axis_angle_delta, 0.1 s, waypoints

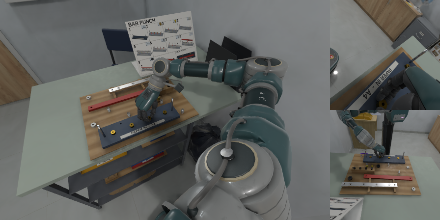R 417 -308 841, -2 1 -100, 8 100 1, 9, tips 15 35 124, 24 57 126, 7 60 125, -10 43 56, -22 42 51. Base. Camera 104 -63 1348, 43 -48 -76, -75 -67 0

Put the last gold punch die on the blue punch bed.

position: 0.0 0.0 -0.1; rotation: -0.33 0.94 -0.01 2.2; gripper: 0.0; thumb: 0.0 0.1 -0.1; index: 0.0 -0.1 -0.1; middle: 0.0 -0.1 -0.1; ring: 0.0 -0.1 0.0; little: 0.1 0.0 0.0
base: 0.0 0.0 0.0
